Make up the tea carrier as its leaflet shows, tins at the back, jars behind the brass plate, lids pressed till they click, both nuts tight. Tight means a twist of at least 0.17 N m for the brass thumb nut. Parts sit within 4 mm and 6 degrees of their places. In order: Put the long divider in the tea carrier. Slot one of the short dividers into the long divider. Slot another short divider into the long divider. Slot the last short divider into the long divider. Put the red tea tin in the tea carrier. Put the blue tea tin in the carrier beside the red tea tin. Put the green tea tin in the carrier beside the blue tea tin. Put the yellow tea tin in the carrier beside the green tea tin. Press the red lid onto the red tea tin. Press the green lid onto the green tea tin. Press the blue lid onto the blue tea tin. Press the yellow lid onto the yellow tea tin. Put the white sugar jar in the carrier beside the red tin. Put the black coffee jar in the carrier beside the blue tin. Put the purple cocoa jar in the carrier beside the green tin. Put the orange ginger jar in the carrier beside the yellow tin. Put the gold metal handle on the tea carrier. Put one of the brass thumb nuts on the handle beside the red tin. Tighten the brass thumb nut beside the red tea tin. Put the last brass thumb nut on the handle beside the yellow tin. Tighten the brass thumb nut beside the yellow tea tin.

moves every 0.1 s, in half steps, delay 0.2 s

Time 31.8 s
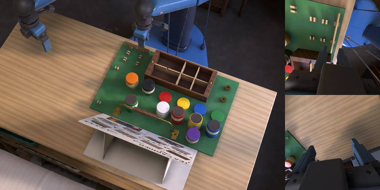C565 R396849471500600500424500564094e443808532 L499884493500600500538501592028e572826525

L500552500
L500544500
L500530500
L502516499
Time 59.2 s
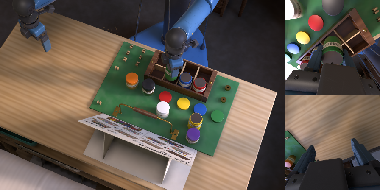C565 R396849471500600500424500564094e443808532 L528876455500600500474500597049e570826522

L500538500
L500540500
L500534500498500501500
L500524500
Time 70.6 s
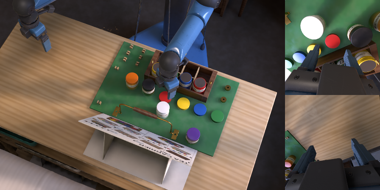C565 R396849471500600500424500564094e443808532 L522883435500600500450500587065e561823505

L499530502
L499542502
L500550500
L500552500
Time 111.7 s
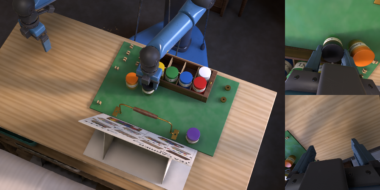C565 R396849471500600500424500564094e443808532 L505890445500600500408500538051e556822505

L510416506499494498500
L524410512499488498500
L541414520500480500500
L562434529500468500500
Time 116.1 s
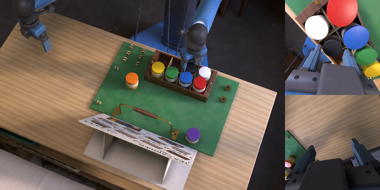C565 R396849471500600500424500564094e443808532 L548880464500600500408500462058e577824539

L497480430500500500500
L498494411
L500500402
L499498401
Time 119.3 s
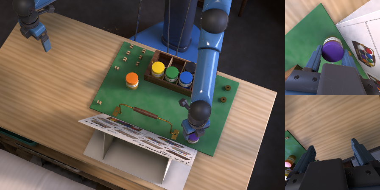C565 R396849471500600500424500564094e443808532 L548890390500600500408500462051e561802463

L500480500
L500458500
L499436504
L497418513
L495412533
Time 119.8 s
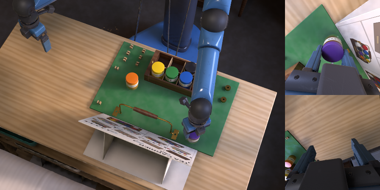C565 R396849471500600500424500564094e443808532 L548884390500600500408500462051e561804466

L490418555
L487440574
L485462589
L484480598
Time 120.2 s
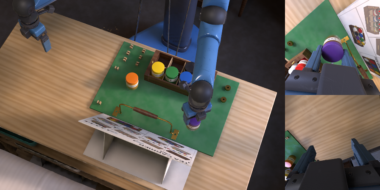C565 R396849471500600500424500564094e443808532 L546865399500600499408500462051e562811476

L484492600
L485500602
L485502602
L483502602
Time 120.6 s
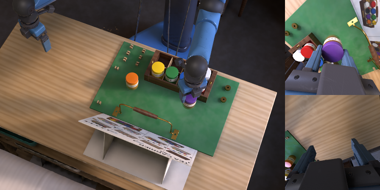C565 R396849471500600500424500564094e443808532 L543861420500600499408500462051e563820493

L483500602
L483500602
L483502602
L484502600
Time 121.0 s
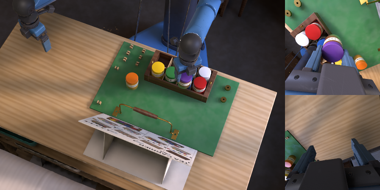C565 R396849471500600500424500564094e443808532 L539861443500600499408500462051e567825512

L485502595
L486506578
L489514559
L495536533
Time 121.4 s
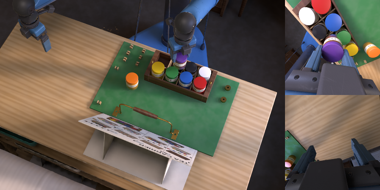C565 R396849471500600500424500564094e443808532 L535862464500600500408500462051e574826528

L497554511
L499550502
L500536500
L502518501
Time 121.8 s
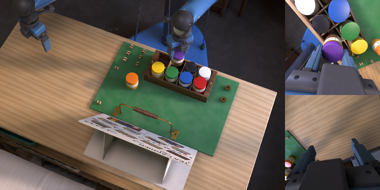C565 R396849471500600500424500564094e443808532 L534871470500600500408500462051e579825535

L501504502
hold
L500498500
L500502500
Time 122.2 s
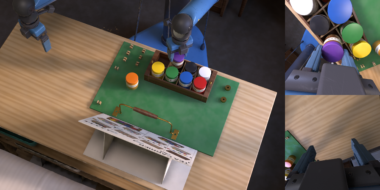C565 R396849471500600500424500564094e443808532 L534874470500600500408500462051e579825535

L502510499
L502522499
L500536500
L501548502
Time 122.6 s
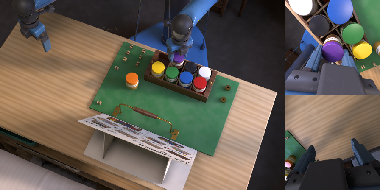C565 R396849471500600500424500564094e443808532 L534876470500600500408500462051e579825536

L501546502
L500536500
L500520500
hold
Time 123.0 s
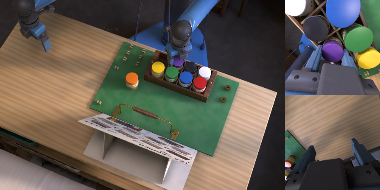C565 R396849471500600500424500564094e443808532 L534886470500600500408500462051e579825536

hold
L500498500
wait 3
L500500500500500500514
L500500500500500500508
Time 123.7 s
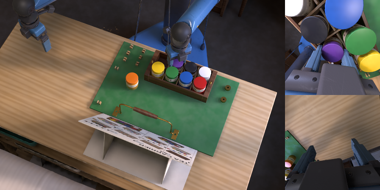C565 R396849471500600500424500564094e443808532 L534888470500600500408500462051e579825536

hold
hold
hold
hold
L500492500
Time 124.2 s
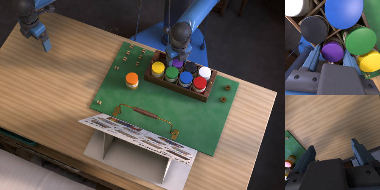C565 R396849471500600500424500564094e443808532 L534888470500600500408500462059e579825536

L500476500
L493460498
L477452492
L456456483
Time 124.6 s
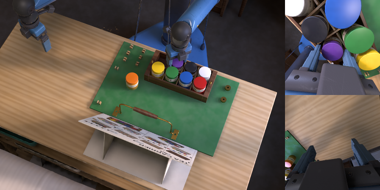C565 R396849471500600500424500564094e443808532 L534885470500600500408500462059e579825536

L433474475
L414492468
L405498464
L403498465
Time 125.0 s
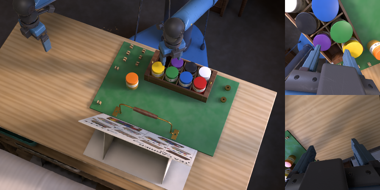C565 R396849471500600500424500564094e443808532 L525877466500600500408500462059e575826528

L405500466
L410502467
L414504468
L426510473
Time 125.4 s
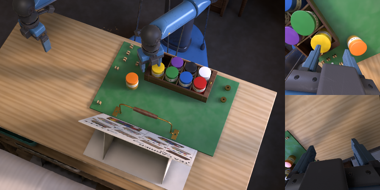C565 R396849471500600500424500564094e443808532 L503877458501600500408501462059e560824514

L452516482
L475514490
L491506498
hold
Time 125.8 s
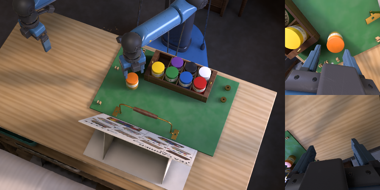C565 R395849471500600500424500564094e443808532 L487879452501600501408501462059e548820504

L502500501
hold
L500508500
L499526498
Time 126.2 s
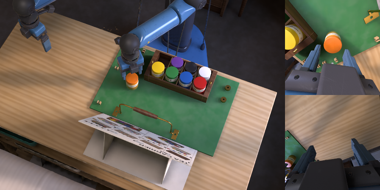C565 R396849471500600500424500564094e443808532 L486880452500600500408500462059e547820504

L501540498498502501500
L502540499
L501532502
L500516500
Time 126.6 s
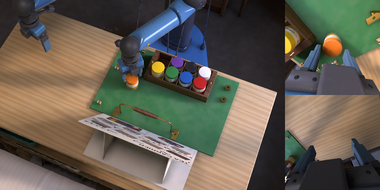C565 R395849471500600500424500564094e443808532 L486886452500600500407500462059e547820503

hold
hold
L500498500500500500481
hold
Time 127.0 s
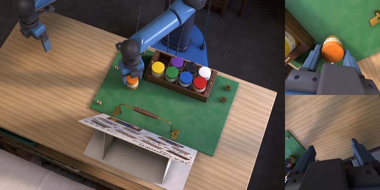C565 R396849471500600500424500564094e443808532 L486890452500600499407500463059e547820503

hold
hold
hold
hold
hold
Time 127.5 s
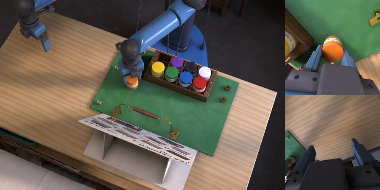C565 R396849471500600500424500564094e443808532 L486890452500600500407500463051e547820503

hold
L501480502
L501458502
L505434503
L512416507
L526410520
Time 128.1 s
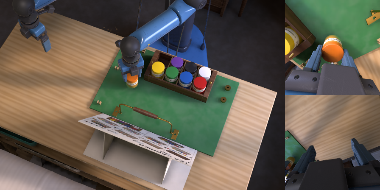C565 R396849471500600500424500564094e443808532 L487884452500600499407499463051e547820504

L542418532
L562440545
L577462553
L583482558
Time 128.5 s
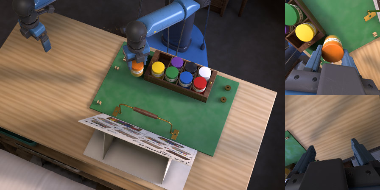C565 R395849471500600500424500564094e443808532 L494865457499600499407499463051e552822508

L585496559
L578504555
L567514546
L544534531
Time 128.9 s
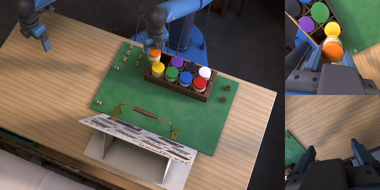C565 R396849471500600500424500564094e443808532 L512862470499600499407499463051e567826520

L523552516
L508552506
L502538499
L500518500
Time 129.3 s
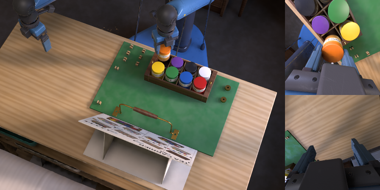C565 R396849471500600500424500564094e443808532 L520871476500600500407500463051e577825530

L500504500
hold
hold
hold
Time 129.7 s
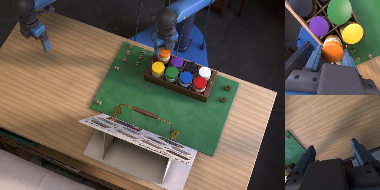C565 R396849471500600500424500564094e443808532 L520875476500600500407500463051e578825530

hold
L500510500
L500522500500498500500
L501538502
L501548502
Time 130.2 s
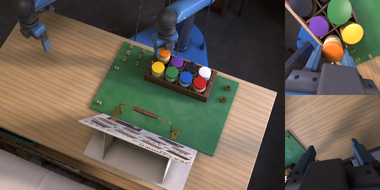C565 R396849471500600500424500564094e443808532 L520876476500600500407500463051e578825530

L500546500
L500536500
L500518500
hold
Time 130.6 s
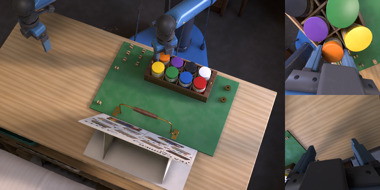C565 R396849471500600500424500564094e443808532 L520885476500600500408500462051e578825531

hold
L500500500498500501515
L500500500500500500508
L500500500500500500500
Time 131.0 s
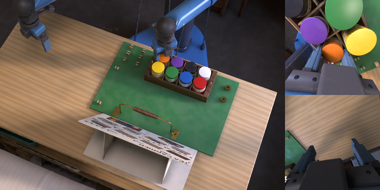C565 R396849471500600500424500564094e443808532 L520888476500600500408500462051e578825531

hold
hold
hold
L500488500
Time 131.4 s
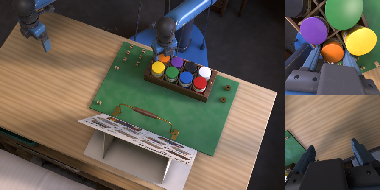C565 R396849471500600500424500564094e443808532 L520888476500600499408499462059e578825531

L500470500
L499446498
L498424492500498500500
L493422473498490501481
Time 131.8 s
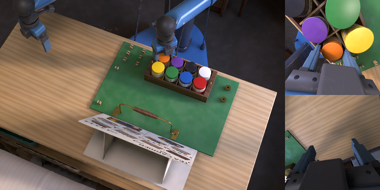C565 R396849471500600500424500564094e443808532 L520885476500600499408499462059e578825531

L486438448498482501500
L479462425498476501500
L474484406496470501500
L472496398495466504500
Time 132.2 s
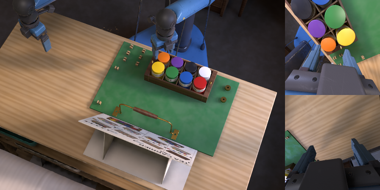C565 R396849471500600500424500564094e443808532 L518869469499600498411498455055e574826527

L469498396495466504500
L469498396495466504500
L472498398493466506500
L472498398493468506500
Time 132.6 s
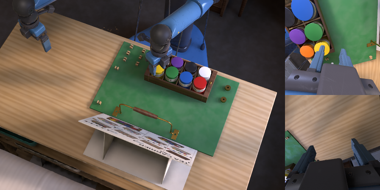C565 R396849471500600500424500564094e443808532 L512867447498600495424495435040e562824512

L470498398495468505500
L470498400495468505500
L474500407495470505500
L477500423495474505500
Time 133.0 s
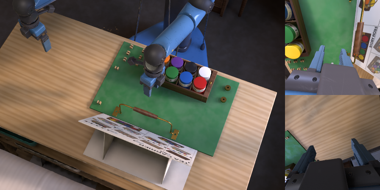C565 R396849471500600500424500564094e443808532 L506867424496600491444490418040e552819496

L484498448495482504500
L492498471497490503500
hold
hold
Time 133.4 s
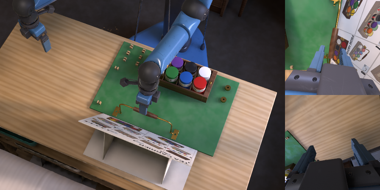C565 R396849470500600500424500564094e443808532 L501867407495599487461487409040e546812483

hold
hold
L499520498
L499540498500502500500
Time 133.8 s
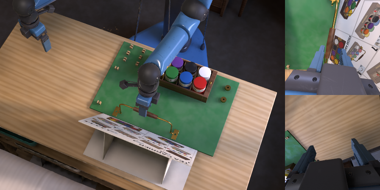C565 R396849471500600500424500564094e443808532 L501867406495599487463486408040e546811482

L502554499
L502560499
L500552500
L500538500
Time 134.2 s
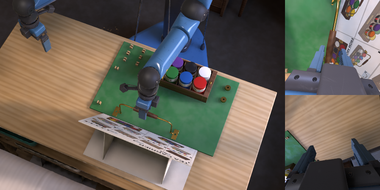C565 R396849471500600500424500564094e443808532 L501875406495599487462486409040e545811481

L501520502
hold
hold
L500498500500500500469
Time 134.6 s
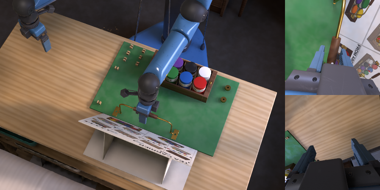C565 R396849471500600500424500564094e443808532 L501884406495599487462486409040e545810480

hold
hold
hold
hold
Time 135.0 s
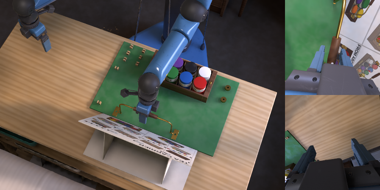C565 R396849471500600500424500564094e443808532 L501884406495599487462486409032e545810480

hold
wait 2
L500478500
L501454502
L507428510
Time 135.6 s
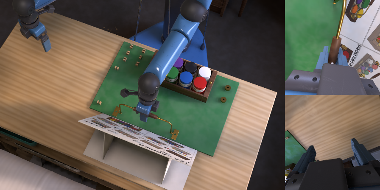C565 R396849471500600500424500564094e443808532 L501883406495599487462486409023e545810480

L517410522
L530414541
L544430562
L557458578
